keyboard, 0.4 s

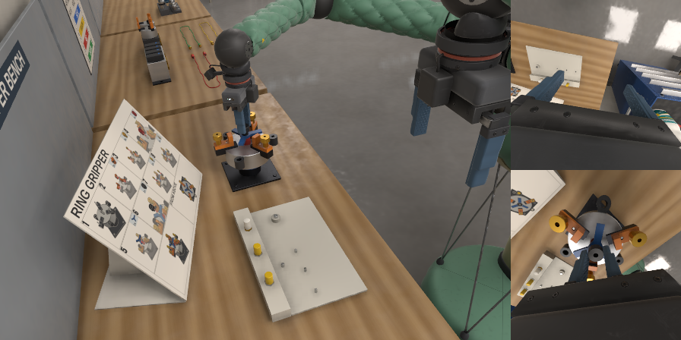R -84 531 891, 0 100 0, 33 0 94, 27. L 216 311 419, 0 100 0, 24 0 -97, 110. Camera 686, -6 61 79, 99 10 0

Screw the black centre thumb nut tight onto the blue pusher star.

R> e14 x27
